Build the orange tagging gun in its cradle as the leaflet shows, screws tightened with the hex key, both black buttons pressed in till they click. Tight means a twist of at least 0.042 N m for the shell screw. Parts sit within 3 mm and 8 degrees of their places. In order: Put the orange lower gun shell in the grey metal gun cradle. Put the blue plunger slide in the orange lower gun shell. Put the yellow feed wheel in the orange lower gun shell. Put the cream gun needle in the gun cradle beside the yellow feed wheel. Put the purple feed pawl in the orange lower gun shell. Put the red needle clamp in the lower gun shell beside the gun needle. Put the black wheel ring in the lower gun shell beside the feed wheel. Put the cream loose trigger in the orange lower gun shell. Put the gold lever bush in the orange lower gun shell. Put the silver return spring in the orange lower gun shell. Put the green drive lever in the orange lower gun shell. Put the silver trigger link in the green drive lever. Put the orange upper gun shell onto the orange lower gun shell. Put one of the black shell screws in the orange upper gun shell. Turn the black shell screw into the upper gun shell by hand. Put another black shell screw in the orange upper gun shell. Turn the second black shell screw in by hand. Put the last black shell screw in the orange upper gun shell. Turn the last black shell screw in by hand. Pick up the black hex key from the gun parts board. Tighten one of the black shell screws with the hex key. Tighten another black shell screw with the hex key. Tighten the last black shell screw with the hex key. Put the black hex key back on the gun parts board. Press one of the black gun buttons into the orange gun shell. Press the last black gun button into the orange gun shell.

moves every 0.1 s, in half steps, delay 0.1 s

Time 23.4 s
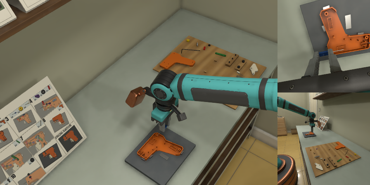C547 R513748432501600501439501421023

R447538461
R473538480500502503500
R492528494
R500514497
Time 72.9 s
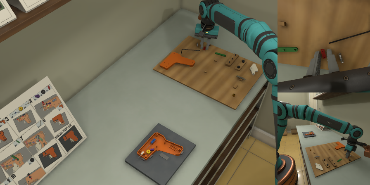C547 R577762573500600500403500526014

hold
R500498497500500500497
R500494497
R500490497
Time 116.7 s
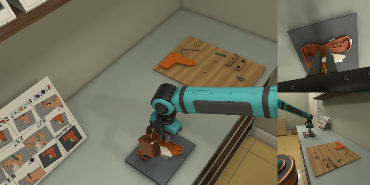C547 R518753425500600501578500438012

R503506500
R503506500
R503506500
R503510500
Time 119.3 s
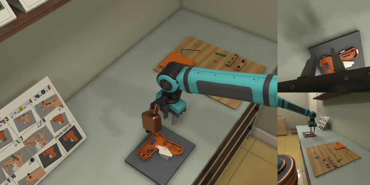C547 R525744449500600499567499426034

R556498662502528499500
R554498663503528500500
R554498663503528500500
R554498663503528500500
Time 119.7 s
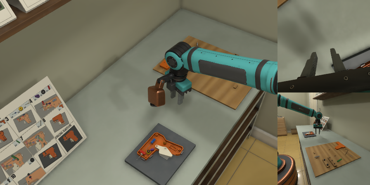C547 R534744475500600499555499416034

R556500662502528499500
R556500662502526499500
R554500660502526499500
R554498660502526499500
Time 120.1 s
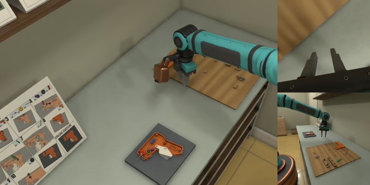C547 R542744502500600499541499409034

R553498661502528499500
R554500663502528499500
R553500661502528499500
R553500661503526500500
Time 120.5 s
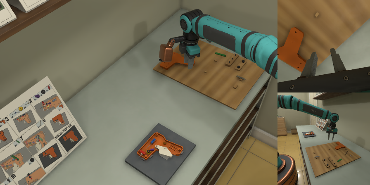C547 R551744528500600499526499403034

R553498661503526500500
R553500661503526500500
R553502659502528499500
R550508655502528499500
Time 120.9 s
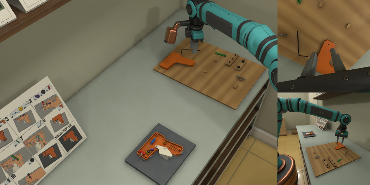C547 R560744555499600499511499401034

R545520639502524499500
R536538613502522499500
R525550578502516499500
R512552539502512499500
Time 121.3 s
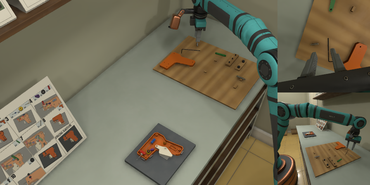C547 R567748577500600499497499400034

R504540515
hold
R500508497
hold
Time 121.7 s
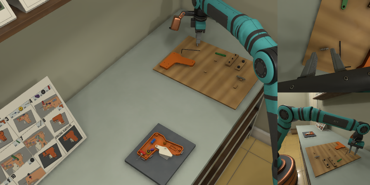C547 R568755581500600499493499400034

hold
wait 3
R497496497
R496496495
hold
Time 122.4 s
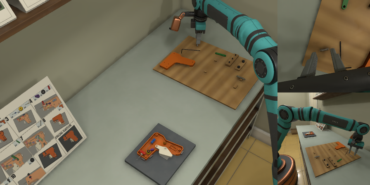C547 R568755581500600499493499400034

hold
hold
hold
R500506497500504500500
R503516497500508500500
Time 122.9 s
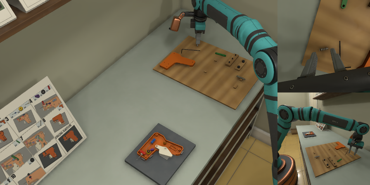C547 R568755581500600499493499400034

R503522497
R502522499
R500516497
R499512498
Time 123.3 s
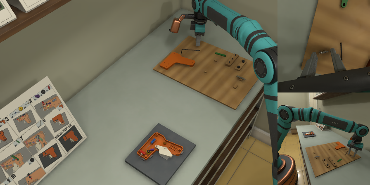C547 R568759581500600499490499401034

hold
R500502497
hold
hold
